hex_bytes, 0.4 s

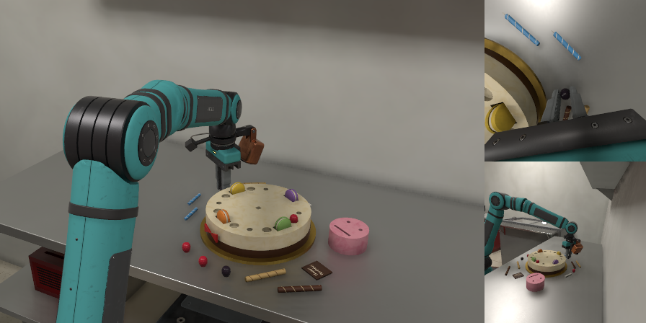R -44 656 1237, 1 100 0, -50 0 87, 19. Camera 1489, 0 43 91, 100 -1 0

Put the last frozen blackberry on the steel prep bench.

7FC807862800800800B36
